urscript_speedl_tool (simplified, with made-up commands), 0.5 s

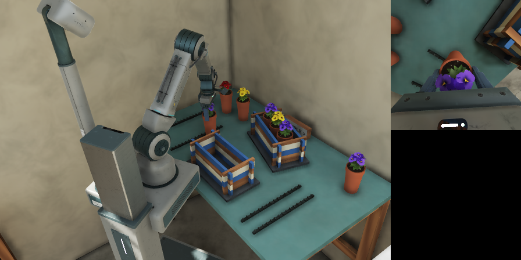R -19 986 1488, -1 100 -1, -32 -1 -95, 72. Base. Camera 1913, -5 59 81, 100 9 0

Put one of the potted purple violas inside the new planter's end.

speedl(in_tool([0.026, 0.076, -0.193, 0.00, 0.00, 0.04]), a=5)
rq_move(105)
set_base([0.000, 0.000, 0.000])
